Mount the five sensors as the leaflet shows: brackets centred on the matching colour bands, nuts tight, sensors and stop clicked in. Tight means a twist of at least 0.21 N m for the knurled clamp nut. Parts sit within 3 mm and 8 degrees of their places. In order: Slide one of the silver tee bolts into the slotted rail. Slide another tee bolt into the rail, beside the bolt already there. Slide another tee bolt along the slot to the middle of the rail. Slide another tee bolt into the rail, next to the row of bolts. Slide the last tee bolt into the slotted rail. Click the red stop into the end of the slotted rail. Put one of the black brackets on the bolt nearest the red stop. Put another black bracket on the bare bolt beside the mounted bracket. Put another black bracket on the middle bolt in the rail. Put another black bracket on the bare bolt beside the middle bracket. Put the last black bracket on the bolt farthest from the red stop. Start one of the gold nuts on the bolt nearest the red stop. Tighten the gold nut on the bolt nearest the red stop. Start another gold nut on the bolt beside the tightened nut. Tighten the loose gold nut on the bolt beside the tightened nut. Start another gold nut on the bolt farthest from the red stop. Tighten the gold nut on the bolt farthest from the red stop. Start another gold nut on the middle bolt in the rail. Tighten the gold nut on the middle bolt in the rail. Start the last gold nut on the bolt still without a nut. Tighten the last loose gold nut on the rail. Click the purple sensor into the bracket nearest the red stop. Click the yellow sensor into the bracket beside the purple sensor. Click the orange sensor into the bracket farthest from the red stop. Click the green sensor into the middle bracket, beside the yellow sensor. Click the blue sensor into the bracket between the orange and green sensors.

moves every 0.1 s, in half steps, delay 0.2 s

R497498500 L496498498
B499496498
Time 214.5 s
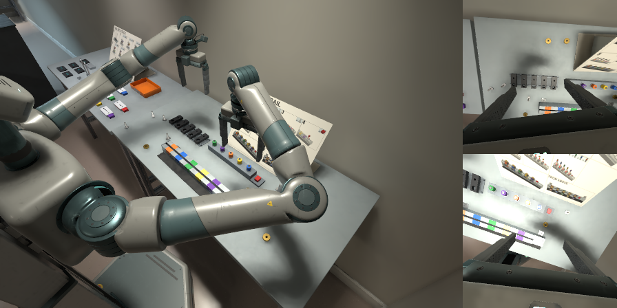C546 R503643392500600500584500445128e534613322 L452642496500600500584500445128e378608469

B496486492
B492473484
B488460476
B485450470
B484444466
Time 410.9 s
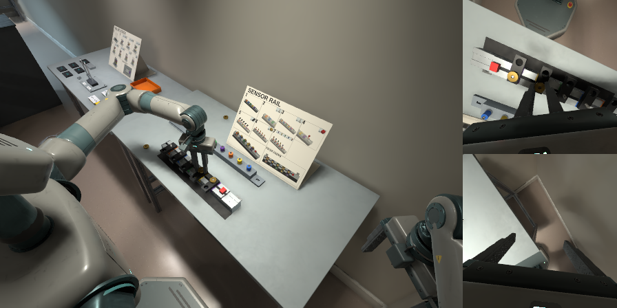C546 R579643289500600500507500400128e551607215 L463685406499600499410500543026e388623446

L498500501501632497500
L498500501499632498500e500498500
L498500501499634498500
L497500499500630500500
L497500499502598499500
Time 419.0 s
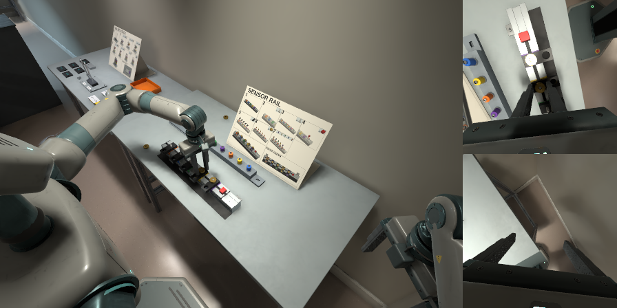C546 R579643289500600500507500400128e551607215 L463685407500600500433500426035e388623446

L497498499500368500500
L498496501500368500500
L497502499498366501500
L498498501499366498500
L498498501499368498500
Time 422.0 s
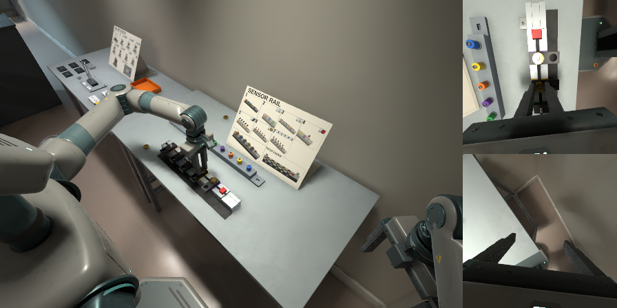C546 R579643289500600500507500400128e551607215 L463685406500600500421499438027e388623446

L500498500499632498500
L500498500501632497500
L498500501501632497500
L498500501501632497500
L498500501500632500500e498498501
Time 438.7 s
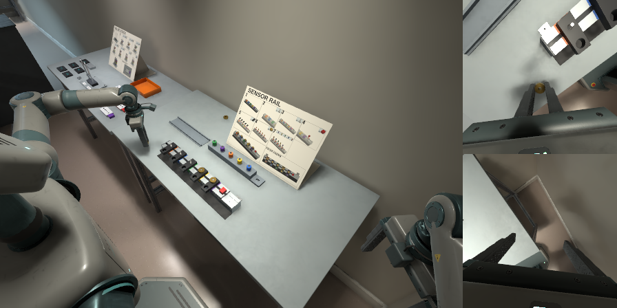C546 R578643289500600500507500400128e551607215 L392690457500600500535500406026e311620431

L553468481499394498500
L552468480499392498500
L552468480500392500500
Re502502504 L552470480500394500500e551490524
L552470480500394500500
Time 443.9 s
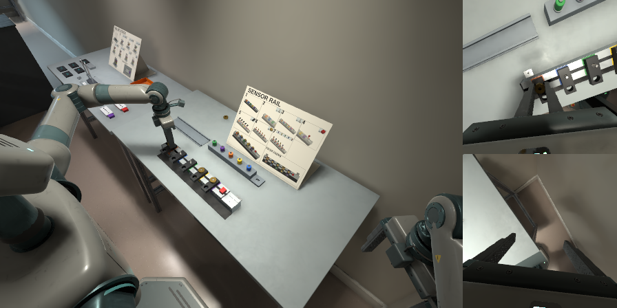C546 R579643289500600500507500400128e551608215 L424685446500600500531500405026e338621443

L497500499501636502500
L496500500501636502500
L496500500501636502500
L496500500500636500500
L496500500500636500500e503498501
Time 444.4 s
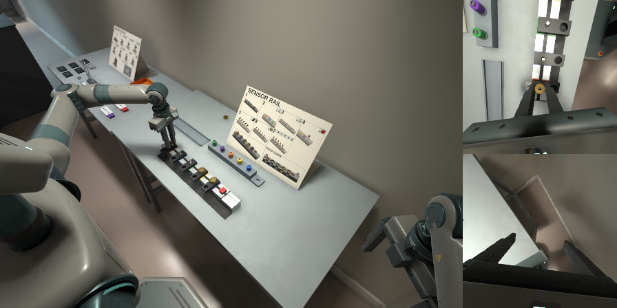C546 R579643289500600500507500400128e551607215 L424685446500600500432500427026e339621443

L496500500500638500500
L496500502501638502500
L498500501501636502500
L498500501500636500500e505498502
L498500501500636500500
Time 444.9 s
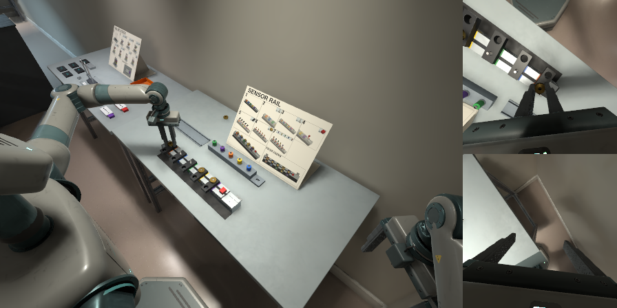C546 R579643289500600500507500400128e551607215 L424685446500600500403500524026e339621443

L498500501500638500500
L500500500500630500500
L500500500500592500500
L499500498501542497514
L499500498501472497509
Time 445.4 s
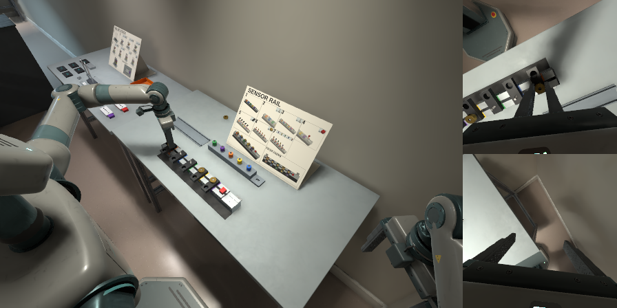C546 R579643289500600500507500400128e551607215 L424685446499600500471500596026e339621444

L499500498502414499500e503496501
L498498501500380500500
L500496500500368500500
L497498499500366500500
L499498498500366500500e505496502
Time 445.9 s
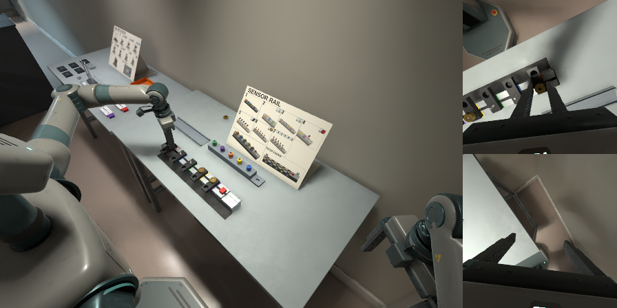C546 R579643289500600500507500400128e551607215 L424685446500600500435500576035e339621444

L497496499500368500500
L500496500500368500500
L499496498500366500500
L499498498500366500500
L497498499501366502500e505498502
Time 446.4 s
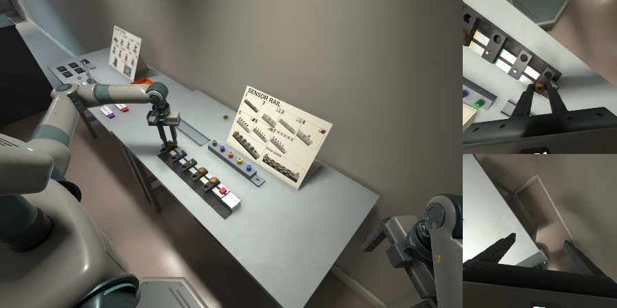C546 R579643289500600500507500400128e551608215 L424685447500600500402500482035e339621443

L497498499501366502500
L499498498500366500500
L499498498500366500500
L497498499500368500500e503500501
L497498499500368500500
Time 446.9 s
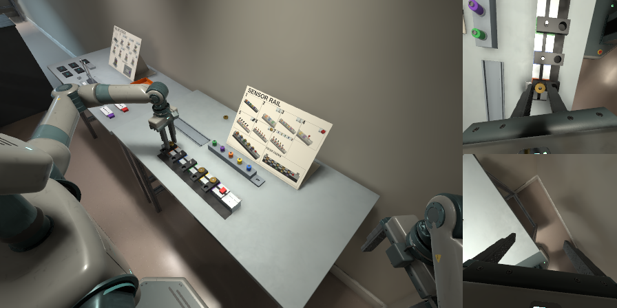C546 R579643289500600500507500400128e551607215 L424685446500600500466500406035e339621444

L499498498500366500500
L499498498500366500500
L500496500500366500500e505496502
L500496500500366500500
L500498500500366500500
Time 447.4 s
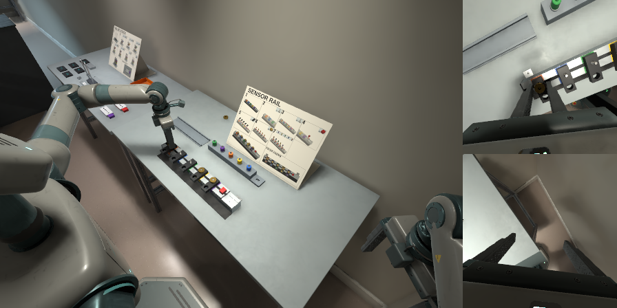C546 R579643289500600500507500400128e551607215 L424685446500600500564500423035e339621444

L497500499500368500500
L497498499500368500500e503500501
L497498499500366500500
L499496498500370500500
L499498498500404500500
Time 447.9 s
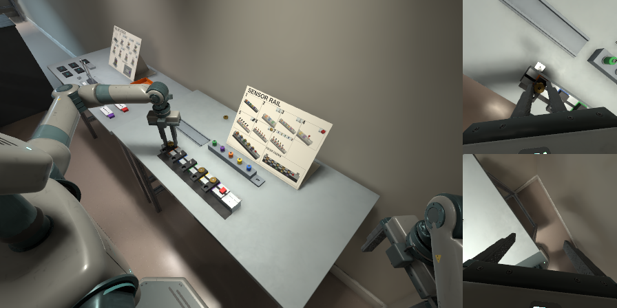C546 R579643289500600500507500400128e551607215 L424684447500600500599500517035e339621444

L499498498500450500500
hold
hold
hold
L499498498502546499483e503496501
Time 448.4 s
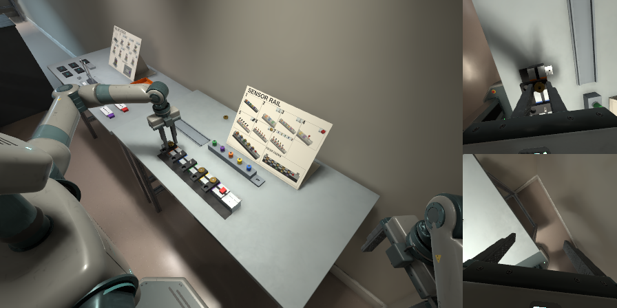C546 R579643289500600500507500400128e551607215 L424684447499600500576501564035e339621444

L499498498502592499500
L500498500499624498500
L498498501500630500500
L498498501500632500500e505496502
L500498500502634499500
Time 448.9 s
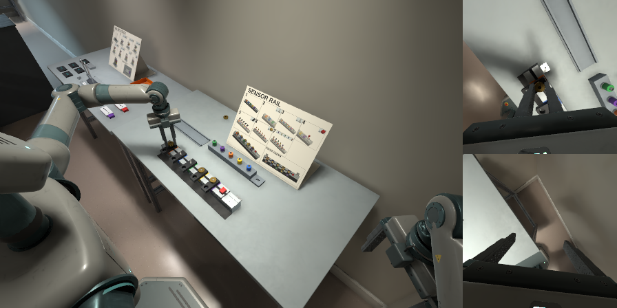C546 R578643289500600500507500400128e551607215 L424684446500600500599500515026e339621444

L500498500502634499500
L500500500499632498500
L500500500499632498500
L500498500500632500500e505498502
L500498500502634499500
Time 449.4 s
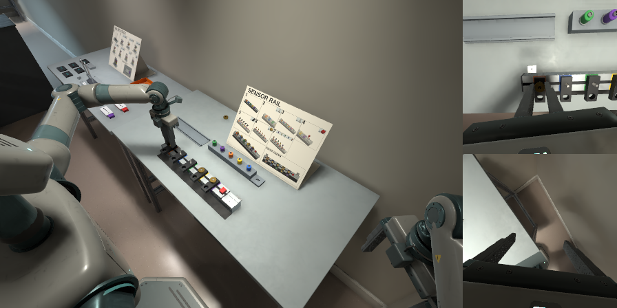C546 R579643289500600500507500400128e551607215 L424684446500600499563500423026e339621444

L500498500502634499500
L500498500501634497500
L500498500499632498500e503496501
L502498499499632498500
L502500499501632497500
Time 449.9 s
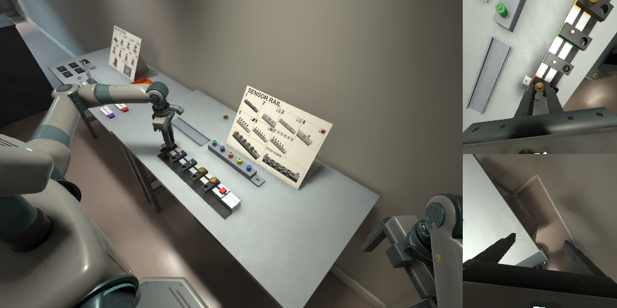C546 R579643289500600500507500400128e551608215 L424684447499600500465500406026e339621444

L502500499501634497500
L500498500501634497500
L499498498500634500500e505498502
L499498498502632499500
L499498498502632499500
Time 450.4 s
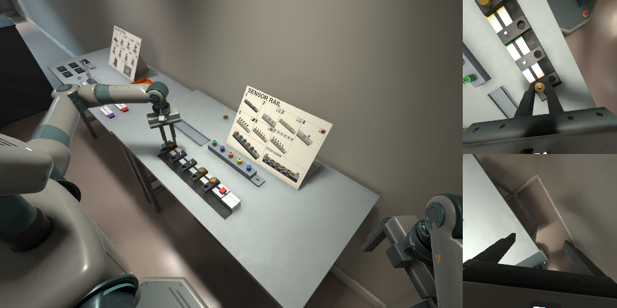C546 R579643289500600500507500400128e551607215 L424685446500600500402500482026e339621444

L499500498499632498500
L499500498499634498500e500498500
L497500499500634500500
L497500499500630500500
L497500499500598500500
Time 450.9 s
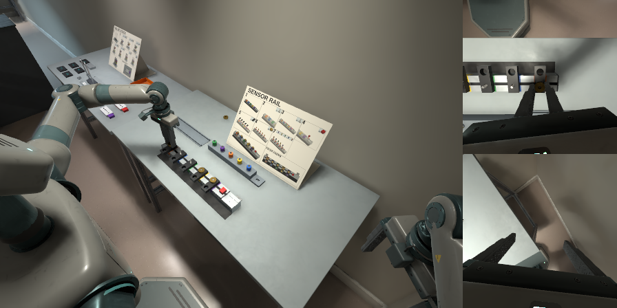C546 R579643289500600500507500400128e551607215 L424685446500600500435500576026e339621444

L498498501498552501514
L498498501500484500509
L498498501500424500500e505496502
L497498499500386500500
L497498499500370500500
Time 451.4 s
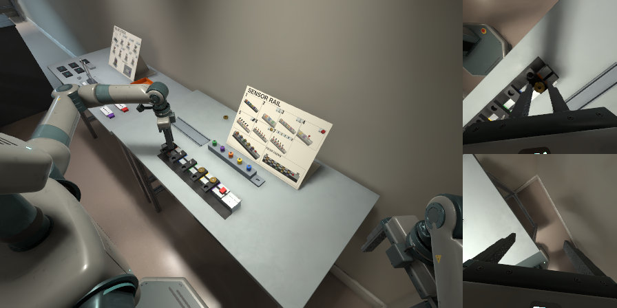C546 R579643289500600500507500400128e551607215 L424685447500600500472500596035e339621444

L498498496500368500500
L499498498500366500500
L499498498500366500500e505496502
L497498499500366500500
L497498499500368500500
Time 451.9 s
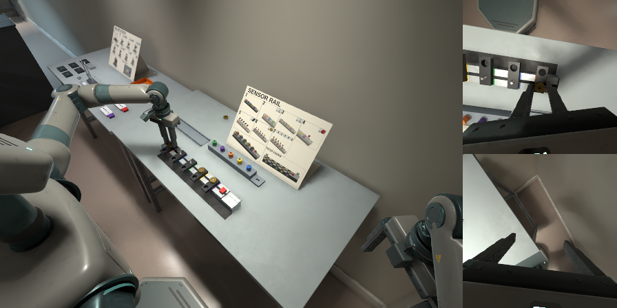C546 R579643289500600500507500400128e551607215 L424685446500600500404500528035e339621444

L497498499500368500500
L499500498500368500500
L499500498500366500500e505496502
L499498498500366500500
L497496499500366500500
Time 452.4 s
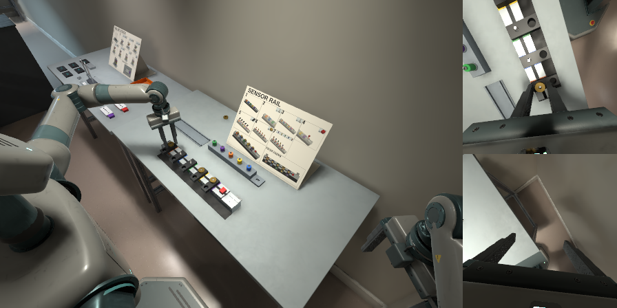C546 R579643289500600500507500400128e551608215 L424685446500600500427500431035e339621444

L497498499500368500500
L497498499500368500500
L499498498500368500500e505496502
L499498498500366500500
L499498498500366500500
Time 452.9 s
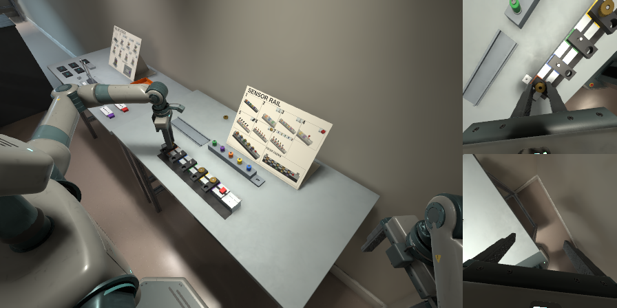C546 R579643289500600500507500400128e551608215 L424684447500600500522500403035e339621443

L497498499500366500500
L497498499500368500500
L497498499500368500500e503500501
L500498500500368500500
L500498500499366498500
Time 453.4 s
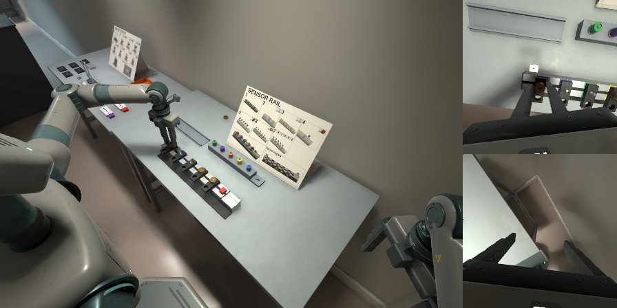C546 R579643289500600500507500400128e551607215 L424684446500600500595500470035e339621444

L499500498499366498500e503498501
L497498499500396500500
L497498499500440500500
hold
hold
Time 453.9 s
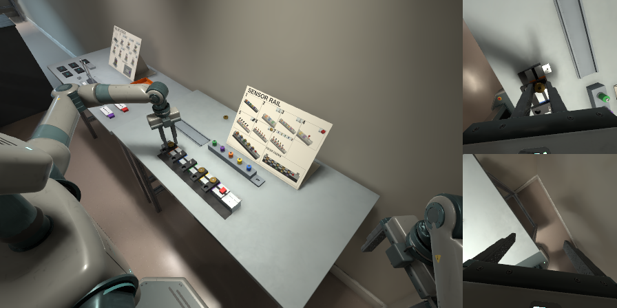C546 R579643289500600500507500400128e551607215 L424684447500600500580500560035e339620444

hold
hold
hold
L499498498500546500483
L499498498500592500500
L500498500500624500500
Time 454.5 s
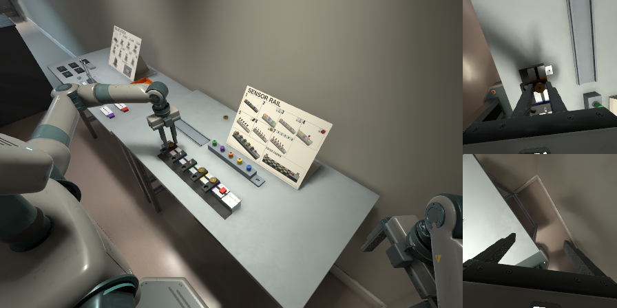C546 R579643289500600500507500400128e551607215 L424684446500600500581500558027e339621444

L500498500500632500500
L497498499500634500500e503498501
L497498499500634500500
L497498499500632500500
L497498499500632500500
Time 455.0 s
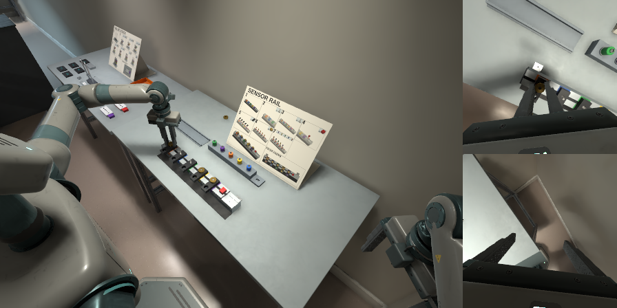C546 R579643289500600500507500400128e551607215 L424684447500600500593500463027e339621444

L497498499500632500500e505496502
L497498499500632500500
L497498499500632500500
L497498499502632499500
L497500499502634499500
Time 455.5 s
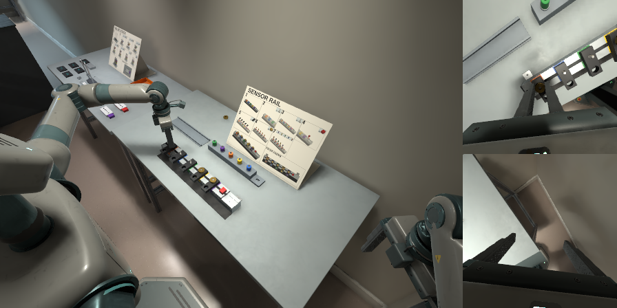C546 R579643289500600500507500400128e551607215 L424684446500600499516500401027e339621444

L498500501502634499500e503498501
L498498501500632500500
L500498500500632500500
L500498500500632500500
L500498500502634499500e503500501
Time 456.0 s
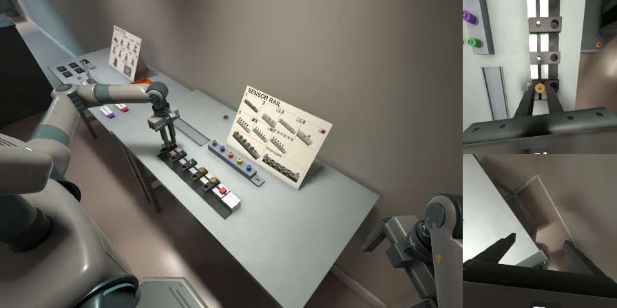C546 R579643289500600500507500400128e551607215 L424684446500600499423499436027e339621444

L500500500501634497500
L500500500501632497500
L500500500499632498500e503500501
L500498500499632498500
L500498500499632498500
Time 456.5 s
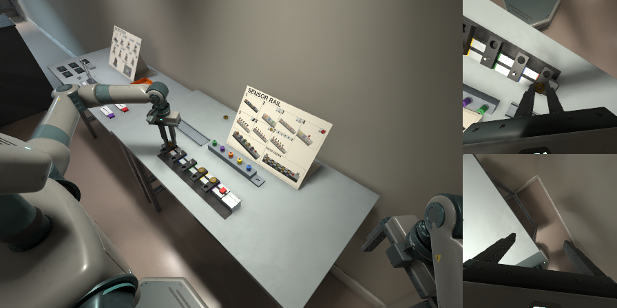C546 R578643289500600500507500400128e551607215 L424685446499600500406500534027e339621444

L499500498499632498500e503496501
L499500498502630499500
L499500498502598499500
L499500498500554500514
L498500501500486500509
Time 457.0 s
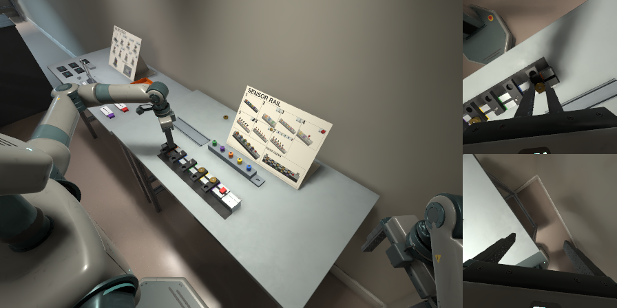C546 R579643289500600500507500400128e551607215 L424685446500600500475500597026e339620444

L498498501500424500500
L497498499500384500500
L496498497500370500500e503500501
L497498499500368500500
L499498498500368500500
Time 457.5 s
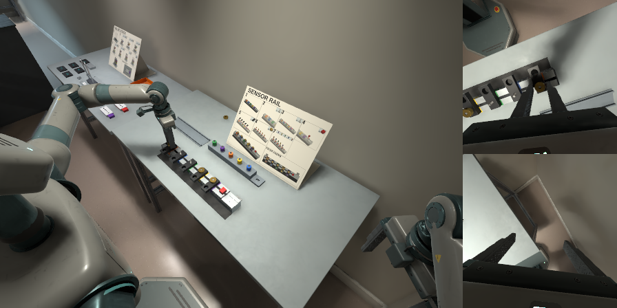C546 R579643289500600500507500400128e551607215 L424685446500600500431500572035e339621444

L499498498500368500500
L499498498500368500500e505496502
L499498498502368499500
L497498499502368499500
L497498499500368500500
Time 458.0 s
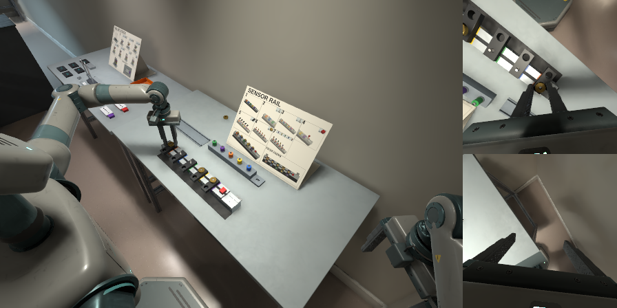C546 R579643289500600500507500400128e551608215 L424685447500600500403500478035e339621444

L498498501500368500500
L500498500500368500500e505498502
L499498498500368500500
L499498498500368500500
L497500499500368500500
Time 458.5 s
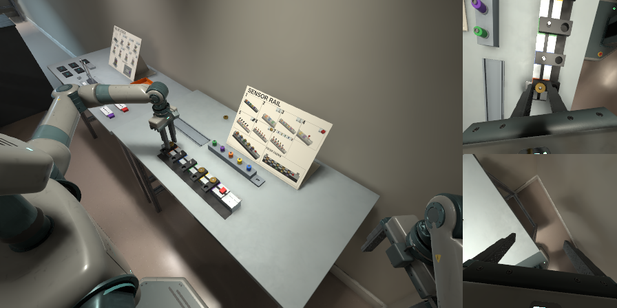C546 R579643289500600500507500400128e551607215 L424684447500600500469500405035e339621444

L497498499500368500500e505498502
L497498499500366500500
L499496498500366500500
L499498498500368500500
L499498498500368500500e503500501
